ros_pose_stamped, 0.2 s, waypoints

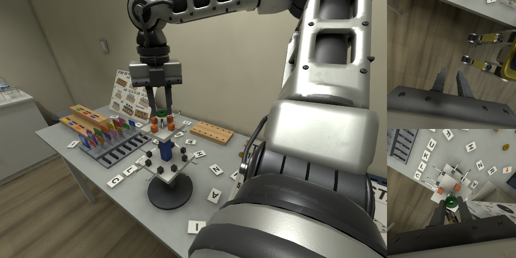R 356 -345 1091, 0 -1 -100, -71 -70 0, 29. L 341 124 1076, 1 -17 -98, -100 -5 0, 26. Base. Head -58 33. Camera 88 -76 1272, 44 -71 -54, -85 -53 0
right_pose: {position: {x: 0.3559, y: -0.3454, z: 1.0915}, orientation: {x: 0.923, y: -0.385, z: 0.003, w: 0.004}}
right_gripper: {position: 0.0286}
left_pose: {position: {x: 0.3412, y: 0.1237, z: 1.0758}, orientation: {x: 0.721, y: -0.687, z: 0.063, w: 0.060}}
left_gripper: {position: 0.0258}
base: {forward: 0.0000, left: 0.0000, turn_left: 0.000}
head: {pan: -1.013, tilt: 0.573}

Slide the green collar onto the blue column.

right_pose: {position: {x: 0.3562, y: -0.3449, z: 1.0883}, orientation: {x: 0.923, y: -0.385, z: 0.004, w: 0.001}}
right_gripper: {position: 0.0004}
left_pose: {position: {x: 0.3409, y: 0.1239, z: 1.0758}, orientation: {x: 0.721, y: -0.687, z: 0.063, w: 0.061}}
base: {forward: 0.0001, left: 0.0000, turn_left: 0.000}
